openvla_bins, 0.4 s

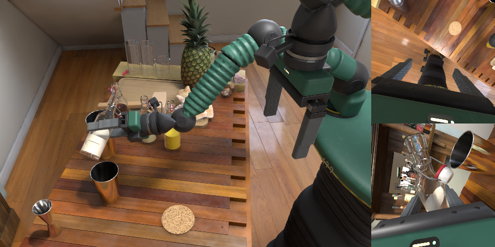R -262 22 918, -98 12 17, 20 36 91, 56. L 186 11 584, 0 76 65, -23 -63 74, 110. Base. Camera 1830, 0 -76 -65

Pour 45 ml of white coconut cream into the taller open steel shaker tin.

73 126 130 80 115 143 106 128 128 128 128 128 128 255 128 128 128
